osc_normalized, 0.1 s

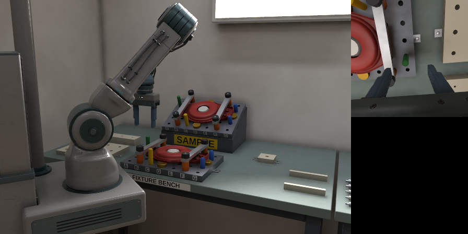R 348 329 136, -1 0 -100, -62 79 0, 65. Base. Camera -140 -925 455, 44 87 -22, 90 -45 0

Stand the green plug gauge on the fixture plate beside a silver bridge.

[-0.107, 0.068, 0.039, 0.000, 0.000, 0.000, -0.90, 0.000, 0.000, 0.000]
